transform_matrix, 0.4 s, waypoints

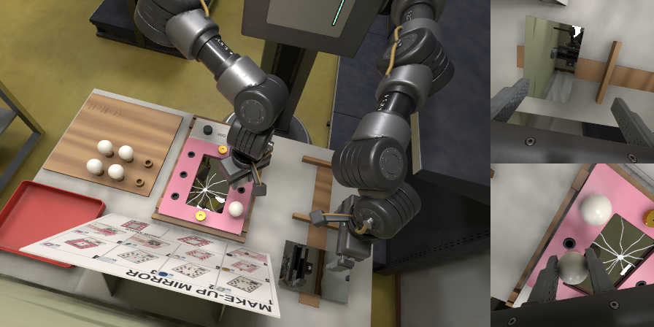R 579 -82 88, 0 0 -100, 67 -74 0, 35. L 698 147 146, 0 -1 -100, -100 9 0, 110. Base. Camera 899 -81 767, -48 0 -88, -18 98 10
right matrix: 0.743 0.669 0.000 0.579 0.669 -0.743 0.001 -0.082 0.001 -0.001 -1.000 0.088; gripper: 0.035
left matrix: -0.088 -0.996 0.001 0.698 -0.996 0.088 -0.007 0.147 0.007 -0.001 -1.000 0.146; gripper: 0.110
base: 0.000 0.000 0.000

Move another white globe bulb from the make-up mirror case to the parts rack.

right matrix: 0.743 0.669 -0.002 0.566 0.669 -0.743 0.002 -0.225 0.000 -0.003 -1.000 0.105; gripper: 0.029
left matrix: -0.088 -0.996 0.001 0.698 -0.996 0.088 -0.006 0.147 0.006 -0.001 -1.000 0.146
